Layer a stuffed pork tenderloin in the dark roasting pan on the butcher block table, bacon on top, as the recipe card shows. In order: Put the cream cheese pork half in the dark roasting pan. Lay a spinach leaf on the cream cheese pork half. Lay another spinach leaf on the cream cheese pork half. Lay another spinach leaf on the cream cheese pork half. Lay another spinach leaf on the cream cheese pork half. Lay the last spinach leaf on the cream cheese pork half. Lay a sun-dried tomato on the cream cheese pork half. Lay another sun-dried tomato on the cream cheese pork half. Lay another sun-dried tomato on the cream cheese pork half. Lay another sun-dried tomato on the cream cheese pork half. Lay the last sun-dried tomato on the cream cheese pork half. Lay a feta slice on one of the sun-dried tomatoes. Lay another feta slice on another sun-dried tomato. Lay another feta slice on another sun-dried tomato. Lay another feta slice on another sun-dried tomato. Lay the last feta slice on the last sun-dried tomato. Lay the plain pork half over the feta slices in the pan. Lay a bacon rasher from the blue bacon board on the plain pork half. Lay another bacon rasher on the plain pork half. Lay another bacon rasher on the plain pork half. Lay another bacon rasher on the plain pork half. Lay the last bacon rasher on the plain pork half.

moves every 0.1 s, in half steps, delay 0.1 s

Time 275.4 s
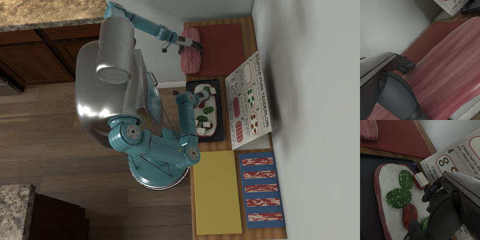C567 R491864422500600500583500555026t516518606i516576607m506544574e473810334 L478877512528596497404528505096t516521618i522389621m502393622e386792518

R498500500500570498500
R500502500498570498500
R498502500498570500500e467512567
R498500500498568500500e485496566
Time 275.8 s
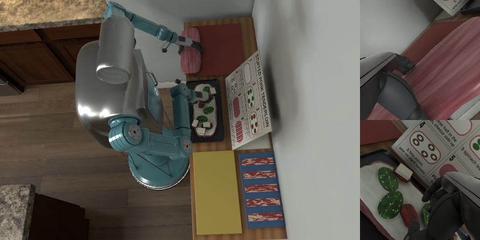C567 R491864421500600501600500500026t516518606i516576607m506544574e464817349 L478877512528596497404528505096t516521618i522389621m502393622e386792518

R498500500498556500500e499486556
R500502502500540500500e505484540
R500512500500522500500
R500522500
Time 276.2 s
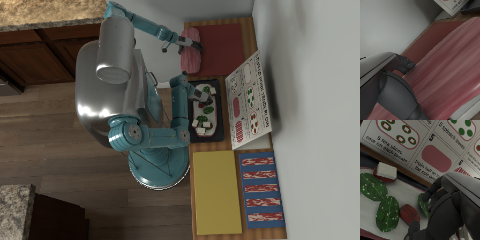C567 R491865422500600500593500464026t516518606i516576607m506544574e464814358 L478877512528596497404528505096t516521618i522389621m502394622e386792518

R498528500
R498526500
R498520500
R500514500
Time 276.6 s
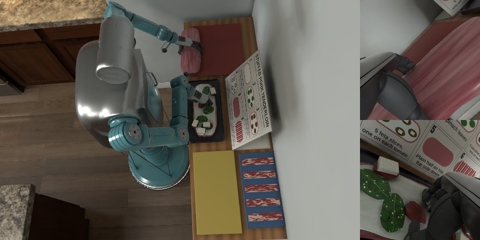C567 R491870422500600500593500462026t516518606i516576607m506544574e462815358 L478877512528596497404528505096t516521618i522389621m502394622e386792518

R500508500
hold
hold
hold
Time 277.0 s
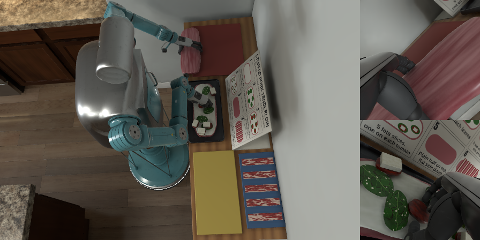C567 R491872422500600500593500463026t516518606i516576607m506544574e462816358 L478877512528596497404528505096t516521618i522389621m502393622e386792518

Rt501505500i501495500
hold
Ri501495500
Ri500495500
Ri500495500
